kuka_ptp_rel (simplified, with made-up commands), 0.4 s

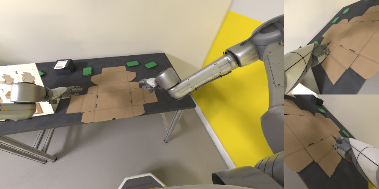R joints 90 58 -119 124 23 -45 102, 590 -129 925, 0 0 -100, 94 35 0, 39, tips 30 105 101, 29 155 104, 5 165 110, -18 153 110. L joints 84 83 -120 120 24 -24 81, 589 335 925, 0 0 -100, -94 34 0, 37, tips 30 -105 101, 29 -152 109, 5 -165 110, -18 -153 110. Torso joints 753. Base. Camera 134 -11 1449, 66 -10 -75, -15 -99 0

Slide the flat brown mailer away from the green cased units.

R: PTP_REL {A1 3.22, A2 -6.00, A3 -3.55, A4 -9.07, A5 13.88, A6 8.53, A7 -8.13}
R: GRIP(39.1)
L: PTP_REL {A1 7.05, A2 -9.01, A3 -8.50, A4 -7.50, A5 16.69, A6 3.18, A7 -9.03}
L: GRIP(38.2)
